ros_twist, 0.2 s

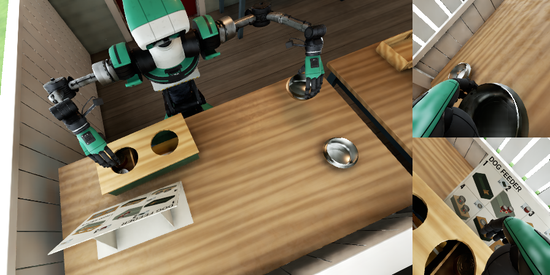R 480 -354 1018, 0 0 -100, 96 26 0, 91, tips 15 -6 124, 21 99 125, 4 100 126, -12 100 121, -27 96 106. L 457 536 942, 1 0 -100, -96 27 -1, 96, tips 16 21 119, 21 -116 119, 4 -114 121, -13 -110 120, -28 -106 101. Base. Camera 914 -31 1733, -43 6 -90, 34 93 -10

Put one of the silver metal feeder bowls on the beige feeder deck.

right_twist: {linear: {x: 0.001, y: 0.000, z: 0.004}, angular: {x: 0.00, y: 0.00, z: 0.00}}
right_gripper: {position: 0.091}
right_thumb: {thumb_x: 0.000, thumb_y: 0.000, thumb_z: 0.000}
right_index: {index_x: 0.000, index_y: 0.000, index_z: 0.000}
right_middle: {middle_x: 0.000, middle_y: 0.000, middle_z: 0.000}
right_ring: {ring_x: 0.000, ring_y: 0.000, ring_z: 0.000}
right_little: {little_x: 0.000, little_y: 0.000, little_z: 0.000}
left_twist: {linear: {x: 0.012, y: -0.222, z: 0.078}, angular: {x: 0.03, y: -0.01, z: -0.05}}
left_gripper: {position: 0.096}
left_thumb: {thumb_x: 0.000, thumb_y: 0.000, thumb_z: 0.000}
left_index: {index_x: 0.000, index_y: 0.000, index_z: 0.000}
left_middle: {middle_x: 0.000, middle_y: 0.000, middle_z: 0.000}
left_ring: {ring_x: 0.000, ring_y: 0.000, ring_z: 0.000}
left_little: {little_x: 0.000, little_y: 0.000, little_z: 0.000}
cmd_vel: {linear: {x: 0.000, y: 0.000}, angular: {z: 0.00}}
